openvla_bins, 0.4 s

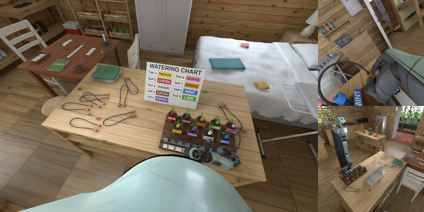R 419 264 729, 75 -22 63, 58 67 -47, 1, tips 24 41 128, 25 69 131, 8 54 76, -13 52 67. Base. Camera 1628, 0 -61 -79

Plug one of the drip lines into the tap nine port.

129 128 130 113 126 129 0 128 128 128 128 128 128 128 128 128 128 128 128 128 128 128
